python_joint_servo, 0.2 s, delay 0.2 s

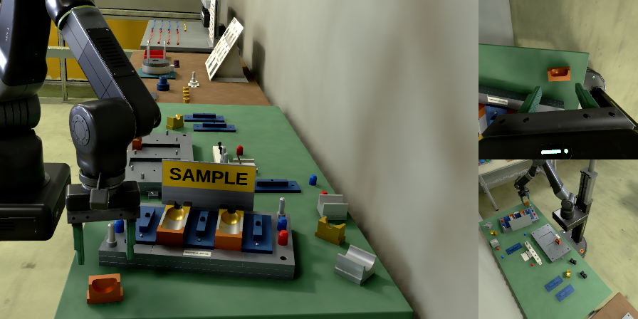R joints 49 38 92 0 49 32, 320 -395 937, 0 1 -100, -99 -16 0, 68. Torso joints 487. Base. Camera 423 -1146 1412, 13 92 -37, 99 -12 6
arm.servo_j([0.851, 0.671, 1.613, 0.005, 0.864, 0.555])
arm.gripper.move(0.068)
torso.move(0.487)
base.move(0.000, 0.000, 0.000)

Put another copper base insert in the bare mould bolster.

arm.servo_j([0.880, 0.725, 1.575, 0.002, 0.844, 0.570])
